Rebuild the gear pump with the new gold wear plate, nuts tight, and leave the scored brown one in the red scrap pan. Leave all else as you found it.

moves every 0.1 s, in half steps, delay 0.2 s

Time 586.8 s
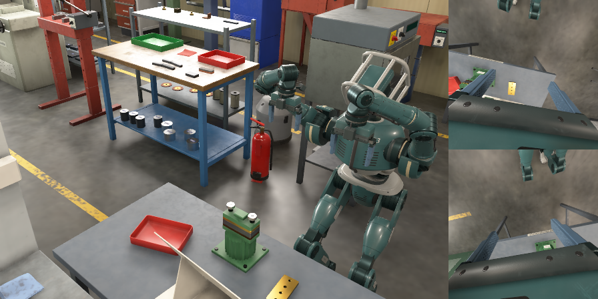C530 R564686612501600500575499434110e550666677 L605676529500600500576500435110e668656548

hold
R500496500 L500496500
R500484500e500484500 L500484500e500484500
R500468500e500468500 L500470500e501466499
R500456500e500456500 L500456500e500456500
R500448500e501454499 L500446500e494456506
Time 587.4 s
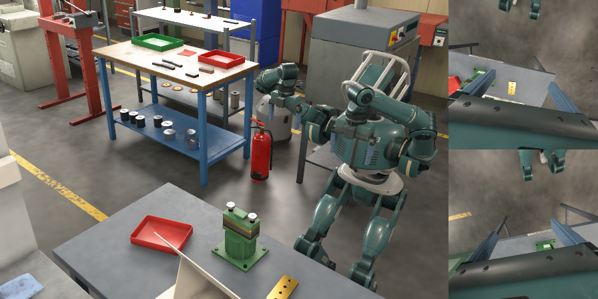C530 R564683612501600500575499434110e550665677 L605673529500600500576500435110e668655548

R500450500e503454497 L500448500e493456507
R500454500e501456499 L500456500e497458503
R500458500e500460500 L500460500e500458503
R500460500e500460500 L500460500e500458500
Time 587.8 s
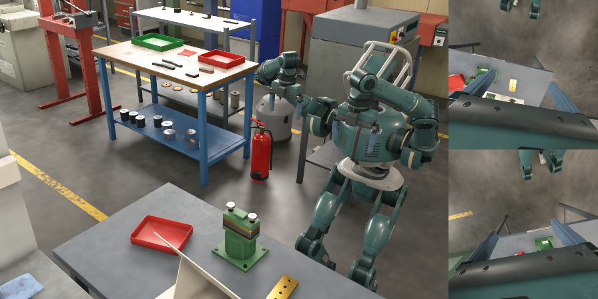C530 R564672612501600500575499434110e551655676 L605662529500600500576500435110e667645549

R500462500e499460501 L500460500e501460499
R500460500e499460501 L500460500e500460497
R500460500e500458500 L500460500e500460497
R500466500e497462503 L500466500e506460494
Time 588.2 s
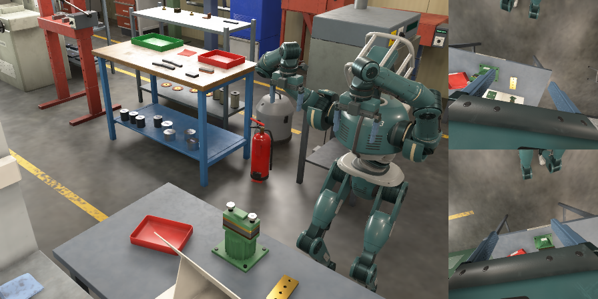C530 R564663612501600500575499434110e551647676 L605654529500600500576500435110e667636550

R500480500e496472504 L500480500e508468491
hold
hold
hold
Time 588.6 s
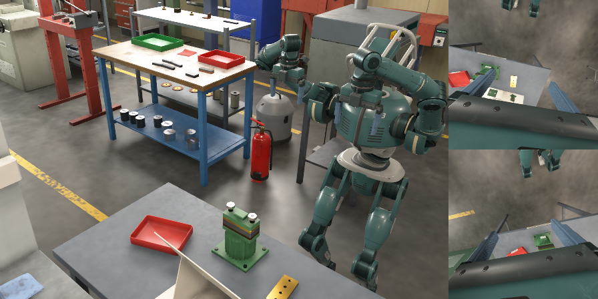C530 R564658612501600500575499434110e550639677 L605648529500600500576500435110e668628548

L500498500
hold
hold
B503497500
B506493500
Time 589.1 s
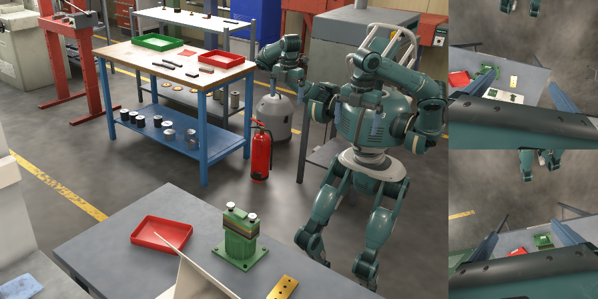C530 R564658612501600500575499434110e550639677 L605648529500600500576500435110e668628548

B509489500
B512486500
B516483500
B519480499
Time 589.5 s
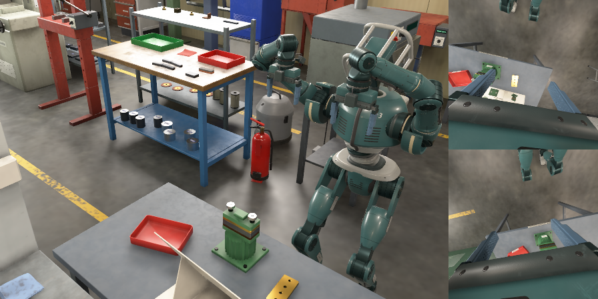C530 R560658612501600500575499434110e547639677 L601648529500600500576500435110e665628548

B522477499
B524474500
B526471500
B528469500
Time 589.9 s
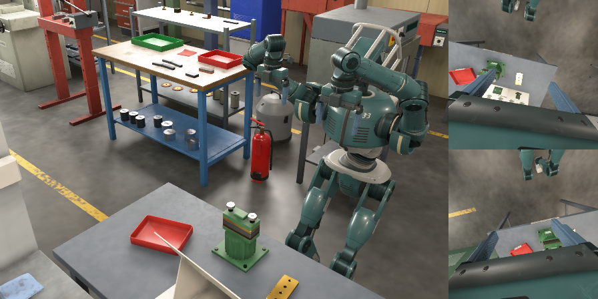C530 R547658612501600500575499434110e536639676 L588648528500600500576500435110e654628548

B530467499
B532464499
B533463499
B535462500
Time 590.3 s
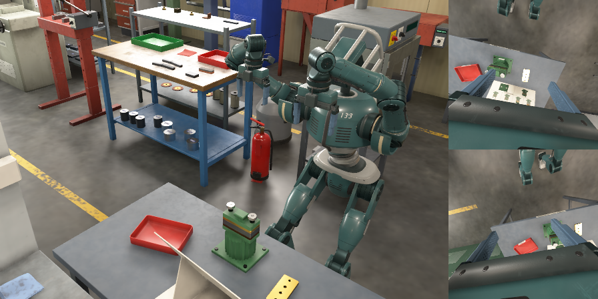C530 R529658611501600500575499434110e518639676 L570648528500600500576500435110e636628548

B535462500
B536460500
B535460499
B535461499
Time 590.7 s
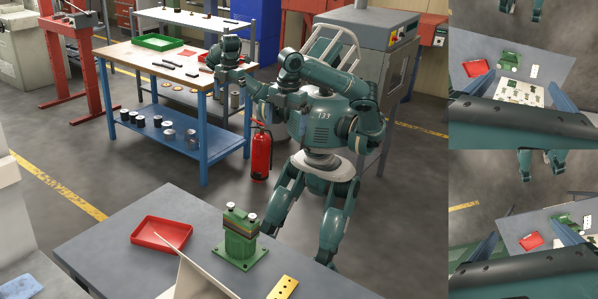C530 R507658611501600500575499434110e496639676 L547648528500600500576500435110e614628547

B535462499
B534463500
B533463500
B532465500
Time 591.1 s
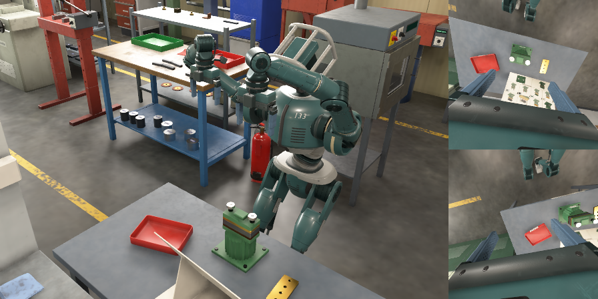C530 R484658611501600500575499434110e473639676 L524648528500600500576500435110e591628547

B530467499
B528469499
B526471499
B523474500
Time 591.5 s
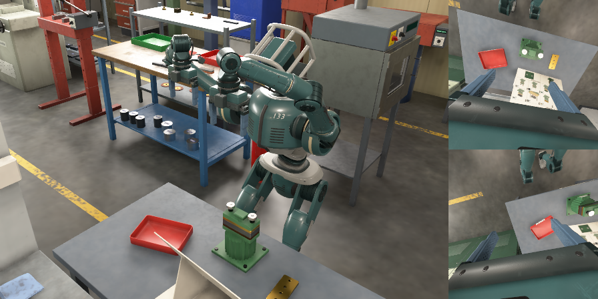C530 R463658611501600500575499434110e453639676 L504648527500600500575500434110e570628546

B521477500
B518480500
B515483500
B512487500
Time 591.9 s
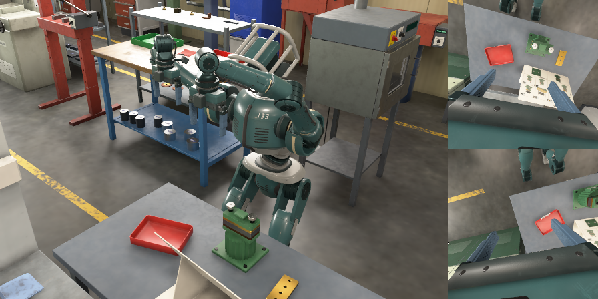C530 R449658611501600500575499434110e437639676 L489648527500600500575500434110e554628546

B509490500
B506494500
hold
hold
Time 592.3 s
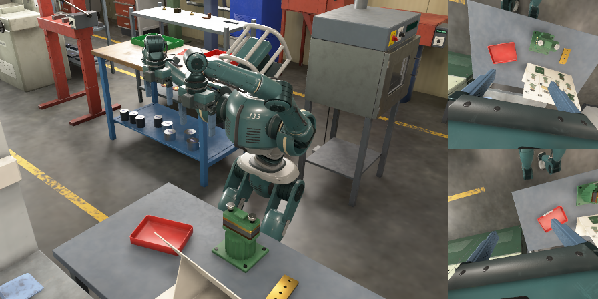C530 R442658611501600500575499434110e429639676 L482648527500600500575500434110e546628546

hold
hold
hold
hold
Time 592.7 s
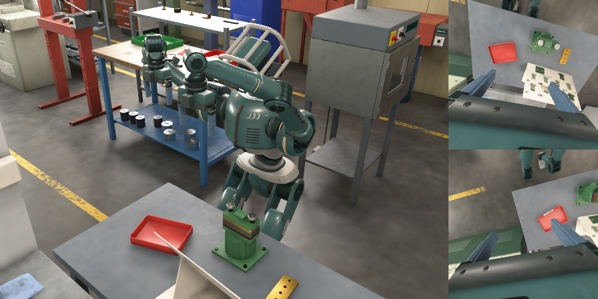C530 R442658611501600500575499434110e428639675 L482648527500600500575500434110e545628546

hold
E507502
E530507
E561515
E590521
E602524
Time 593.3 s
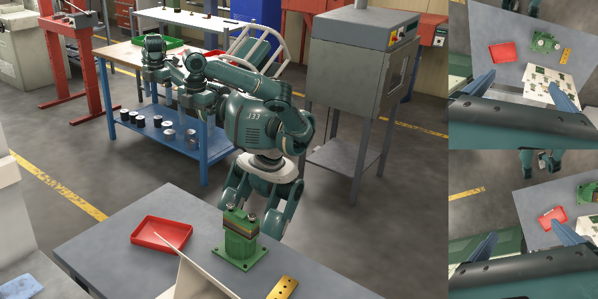C530 R441658611501600500575499434110e428639676 L482648527500600500575500434110e545628546

E593522
E564515
hold
hold
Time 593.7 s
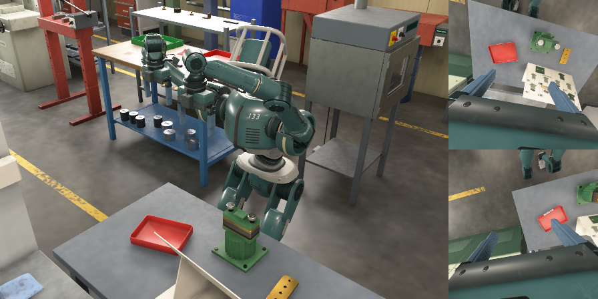C530 R441658611501600500575499434110e428639676 L482648527500600500575500434110e545628546

hold
hold
hold
hold
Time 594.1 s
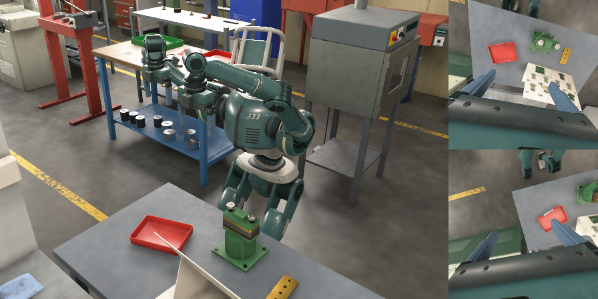C530 R441658611501600500575499434110e428639676 L482648527500600500575500434110e545628546

hold
L498500501
L495502504503500503500
L490504507506502507500
L482506509507502510500
L473506516511502516500
L469506521516504518500e508502491
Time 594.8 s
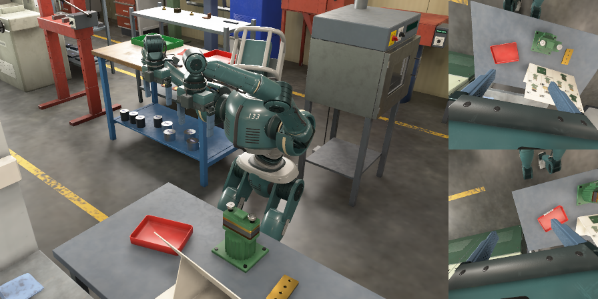C530 R441658611501600500575499434110e428639676 L481648528498600502575503434110e546628546

L464504527519504522500e510502491
L457502533522502525500e513506486
L453496540527500530500e513510482
L452488545532498532500e517510479
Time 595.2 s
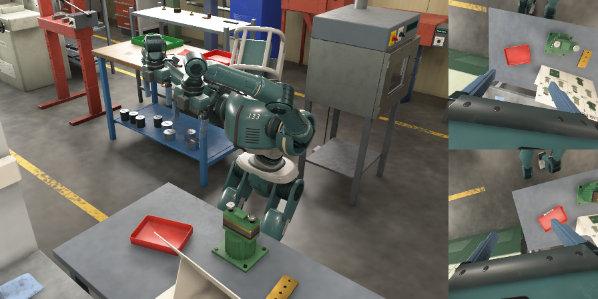C530 R441658611501600500575499434110e428639676 L474649532485598512572520433110e547629544

L452480549536498533500e517510479
L451468553543496534500e517512479
L453456555550492536500e520514476
L456442552554490537500e524516474
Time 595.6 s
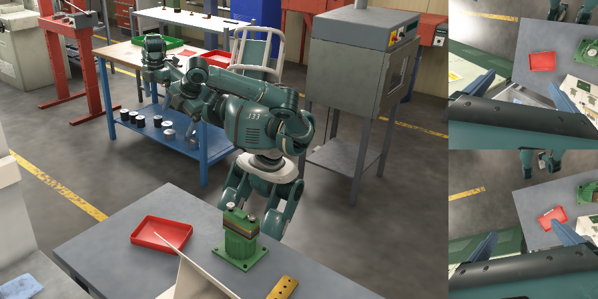C530 R441658611501600500575499434110e428639675 L464647541463587533564550442110e550631540

L463428546560486535500e524516474
L467416538567484531500e526518474
L474404526573482529500e527520471
L483398507576478524500e529522471
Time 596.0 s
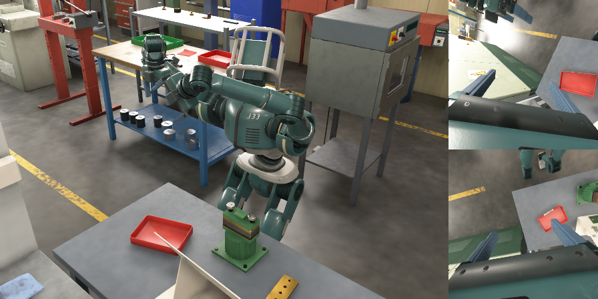C530 R441658611501600500575499434110e428639675 L454635552440556557550582472110e555634535

L490396488581476521500e532524472
L498400470585476515500e532524474
L502410449588476510500e532526474
L505424430592476503500e534528474
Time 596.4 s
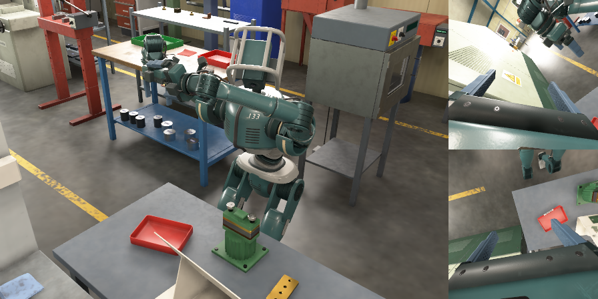C530 R441658611501600500575499434110e428639676 L450614555424507564533590529110e560638529

L509446414595476496500e535528476
L513470405595476490500e535530478
L513496401594476486500e536530479
L515524400594478480500
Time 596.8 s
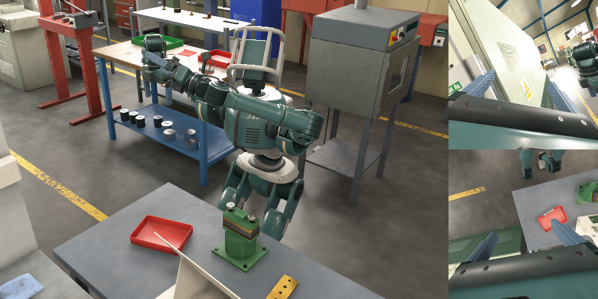C530 R441658611501600500575499434110e428638676 L451598541414468540520552583110e567643524

L517554408590480472500
L521576421584480468500e535528486
L524596437579480463500e534530486
L530610452565480459500e532526489
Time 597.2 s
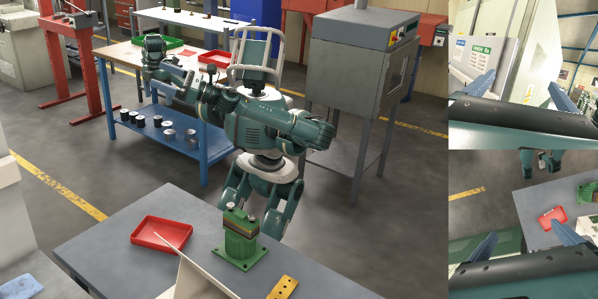C530 R441658610501600500575499434110e428639675 L455602520406466501507484598110e576649521

L537612461548478455500e529518494
L544612465529478450500e526516495
L549610467516480446500e522516496
L556610472506482442500e518514497
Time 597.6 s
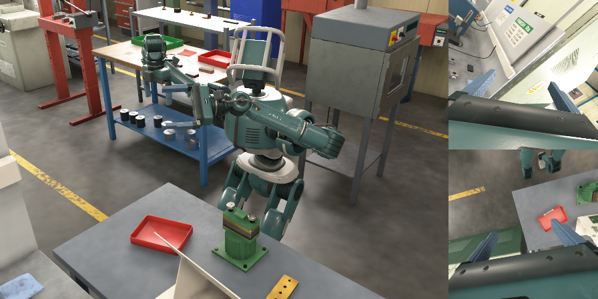C530 R441658611501600500575499434110e428639676 L461624509403500476481440578110e583655518

L564610476502488441500e518512499
L568604485500494442500e516510499
L574600491500496442500e516508499
L577592499503500443500e514510498
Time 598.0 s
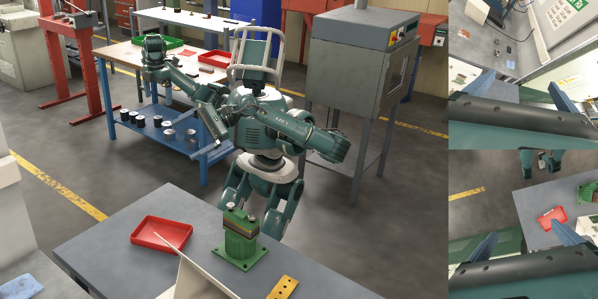C530 R441658611501600500575499434110e428639675 L473648503415540466449449569110e587658518

L580586504505504445500e512512499
L581586508508508446500e512514499
L580584513510510447500e512518497
L582582516513512451500e510516497
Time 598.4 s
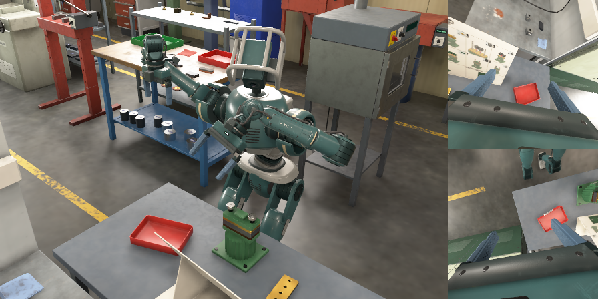C530 R441658611501600500575499434110e428639676 L490668503439572467432473568110e591661517

L580576519515512452500
L577570522518512455500
L569562524518512460500
L563552524517512466500
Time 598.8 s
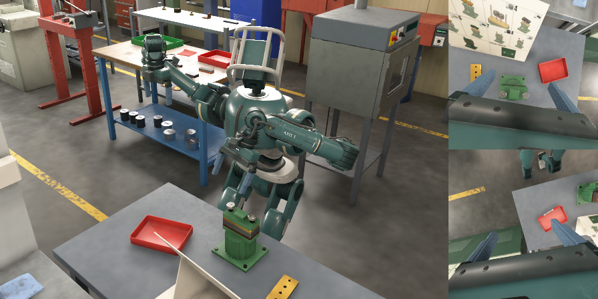C530 R441658611501600500575499434110e428639676 L508686507467592479432492573110e595665517

L554542520517512470500
L546532516514510475500
L535522513510508483500
L522514510507504488500
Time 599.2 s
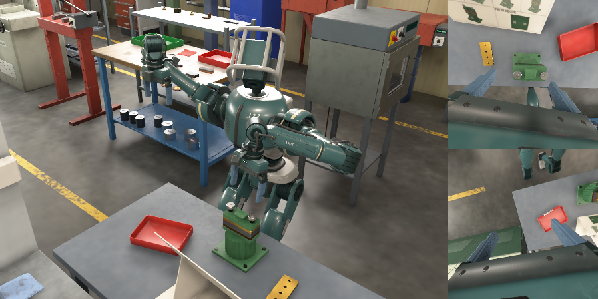C530 R441658611501600500575499434110e428639676 L521698512490599494437499578110e597668517

L512508505
L502502501
hold
hold
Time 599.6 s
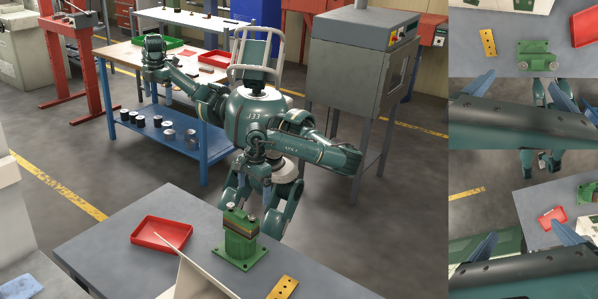C530 R441658611501600500575499434110e428639676 L527701514500600500440500580110e598669517

R496508509 L500514500500500500460
R489520520 L500528500502500499460
R481534537 L500536500502502499460
R475548551 L498538501500502500460
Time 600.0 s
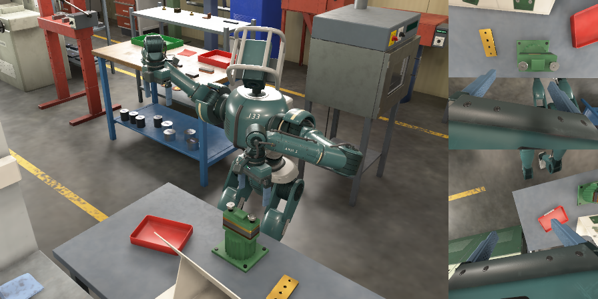C530 R441659612501600500575499434110e428639676 L527703514500600500440500580104e598670517

R469558561 L500540500500500500460
R467562566e492558569 L500538500500500500460
R468560563e501554568 L500532500
R472552556e504550559 L500522500
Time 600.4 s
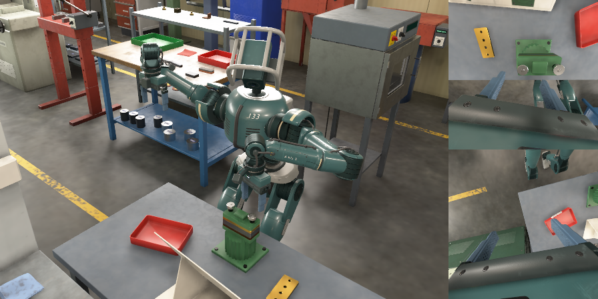C530 R435670623501600499575499433110e424649687 L527711514500600501441500581068e599673517

R480538541e506536542 L500514500
R487524527e506522527 L500508500
R493512512
hold
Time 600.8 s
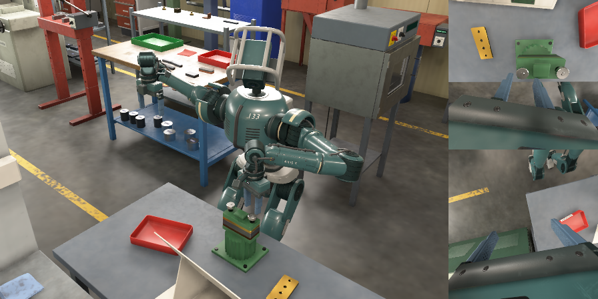C530 R430680633501600499575499434110e425659699 L527716514501600500441500581041e600675516

R500500500
hold
L500502500
L499516498498498501500
L498530494498496501500
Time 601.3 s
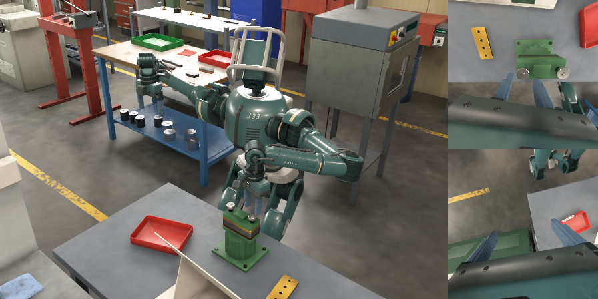C530 R429681634501600500575499433110e425661701 L527716514500600500441500581041e600675516

L499536496
L499532498
L500518500
L500506500
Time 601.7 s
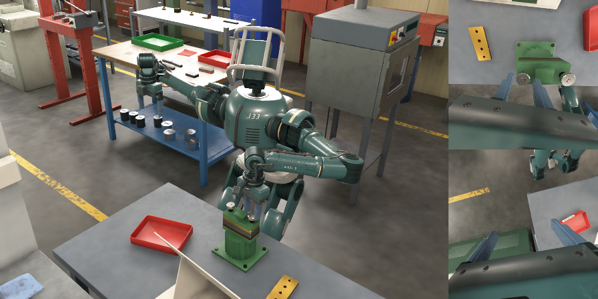C530 R429681634501600500575499433110e425661701 L526722514500600500440500580041e600677516

hold
L500500500501500502460
hold
L500500500500500500500
hold
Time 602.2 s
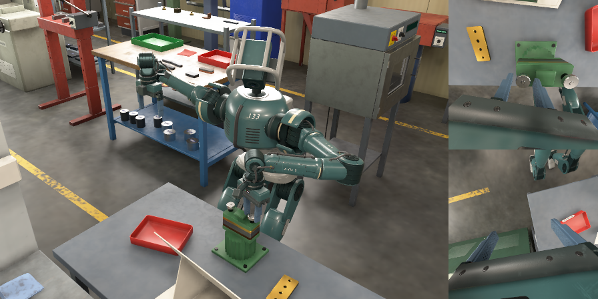C530 R429681634501600500575499433110e425661701 L526724514500600500440500580041e601678517

hold
hold
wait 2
L500500500500456500500e498494501
L500500500500412500500
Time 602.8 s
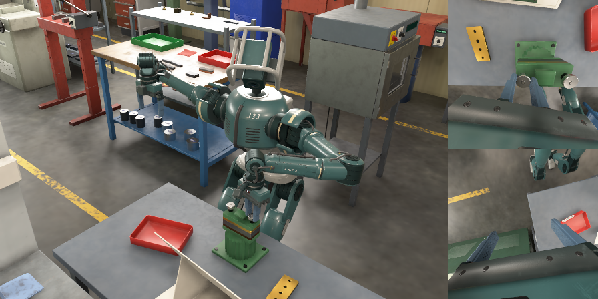C530 R429681634501600500575499433110e425661701 L526724514499600500440500580028e601678517

L500498500500390500500
L500498500500384500500e498494501
L500498500500382500500
L498498501500380500500
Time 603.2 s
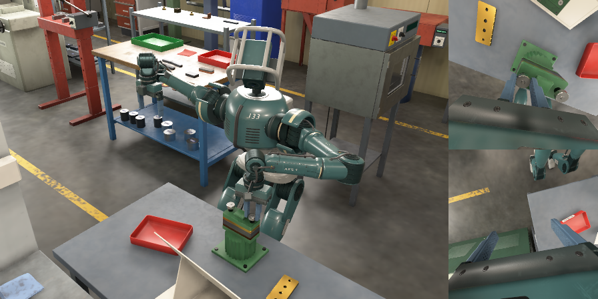C530 R429681634501600500575499433110e425661701 L527724513499600500408500539028e601677517

L498498501500378500500
L498498501500378500500e498492501
L498498501500380500500
L496496501500378500500
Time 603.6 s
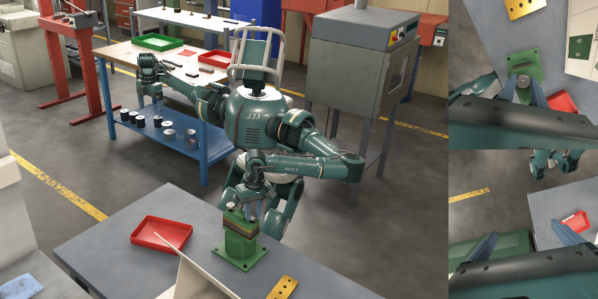C530 R429681634501600500575499433110e425661701 L527724514500600500412500453028e601677517

L496496501498380501500e498490501
L496496499498380501500
L496496499499380502500
L496496499499380502500
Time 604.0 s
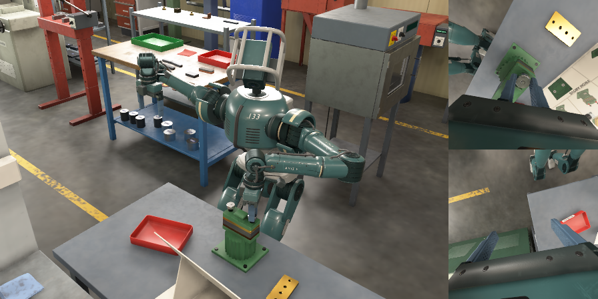C530 R429681634501600500575499433110e425661701 L527723514500600500481500402028e601675517

L495496497498380501500
L495496497498378501500e498490501
L497496497498380501500
L497494497496378501500
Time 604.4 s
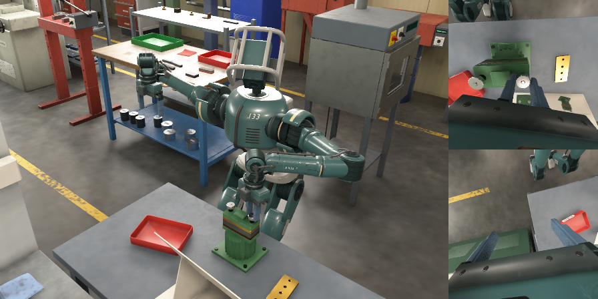C530 R429681634501600500575499433110e425661701 L527723514500600500565500424028e601675517

L497494497496380501500
L497494497498380501500e502490501
L499494496498378501500
L499494496498380501500
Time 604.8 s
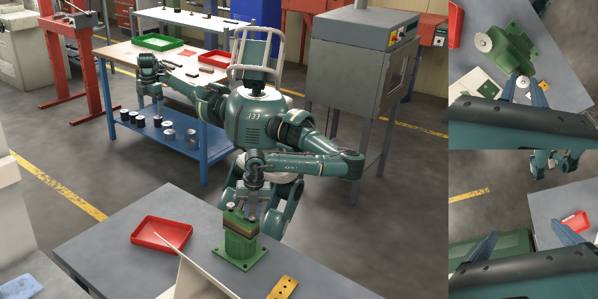C530 R429681634501600500575499433110e425661701 L527723514500600500600500502028e601674517

L499494496498386501500
L499494496498400501500
L501494496498438501500e501490502
L501494498498476501500
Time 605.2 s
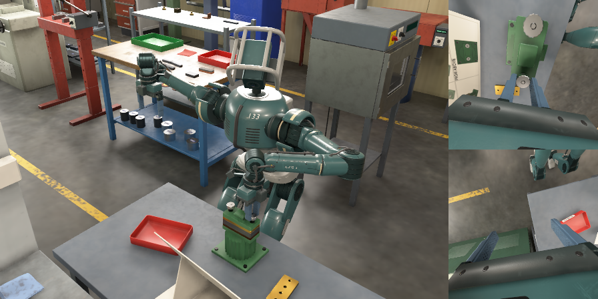C530 R429681634501600500575499433110e425661701 L526723514500600500563500578028e601673517

hold
hold
L501494498498500499514
L501494498498500499510
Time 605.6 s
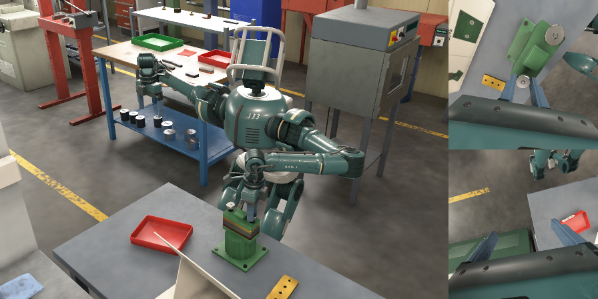C530 R429681634501600500575499433110e425661701 L526723514499600500538500592028e601672517

hold
hold
L500500500500508500500
L500500500500544500500
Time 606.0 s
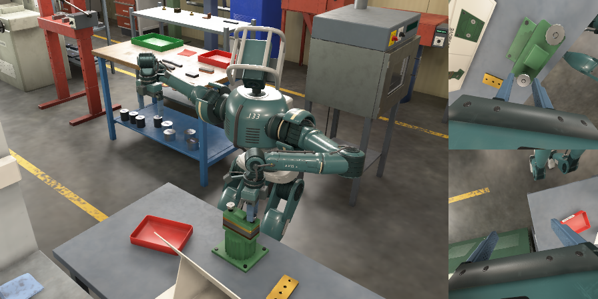C530 R429681634501600500575499433110e425660701 L527722514500600499538501593038e601672517

L500500500500582500500
L498500501500606500500
L498502501500616500500
L500502500500620500500e498500501
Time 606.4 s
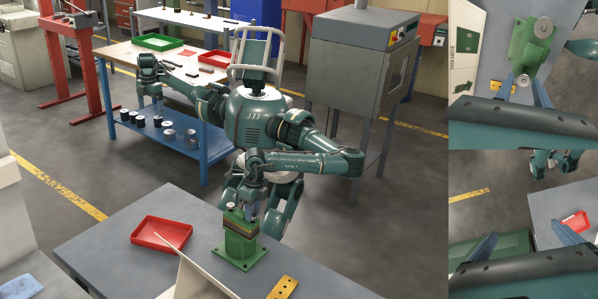C530 R429681634501600500575499433110e425661701 L527722514500600499565501576038e601673517

L501502502499620498500
L500500500499620498500
L500500500502620499500
L500500500502620499500e500500500
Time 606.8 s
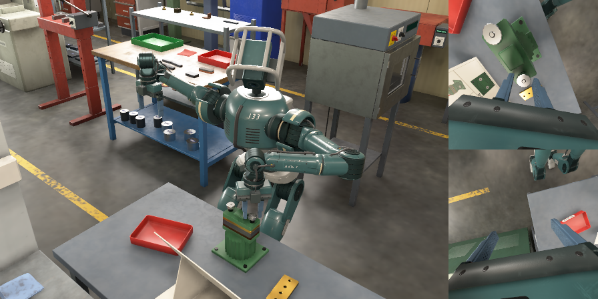C530 R429681634501600500575499433110e425661701 L526723514500600499600500499038e601673517

L500500500500620500500
L500500500500620500500
L500502500499622498500
L500502500499620498500e496498499
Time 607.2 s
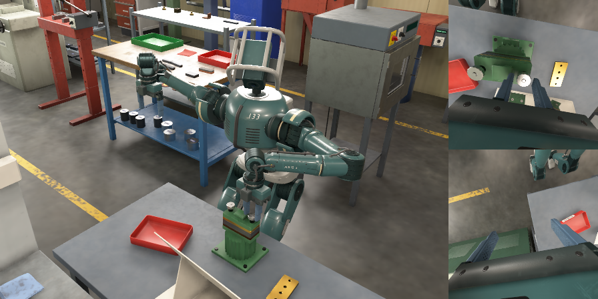C530 R429681634501600500575499433110e425661701 L526723514499600499562500422038e601674517

L500500500500620500500
L500498500500620500500
L500502500500620500500
L498502501500620500500e500500500
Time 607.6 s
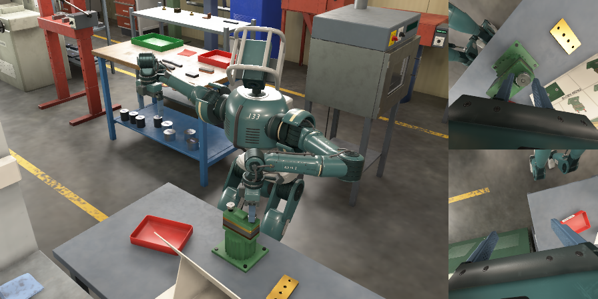C530 R429681634501600500575499433110e425661701 L526723514500600499478499403038e601675517

L500500500500620500500
L500498500500620500500
L500502500499620498500
L500502500499620498500e502500499
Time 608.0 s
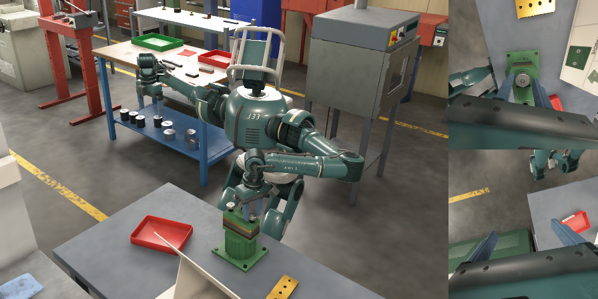C530 R429681634501600500575499433110e425661701 L526723514499600500410499457038e601676517

L500500500500618500500
L500500500500614500500
L500502500500602500462
L500500500500562500500
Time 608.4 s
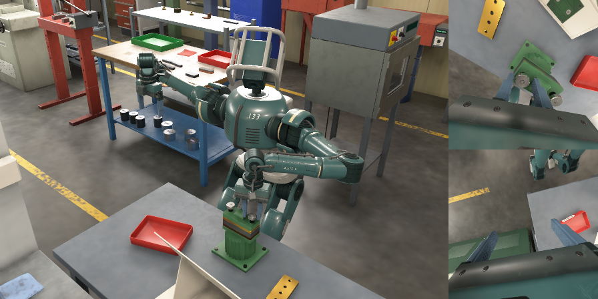C530 R429681634501600500575499433110e425661701 L526723514500600499409500542038e601677517

L500500500500524500500
hold
L499500502500492500500
L499498502500456500500e498492501
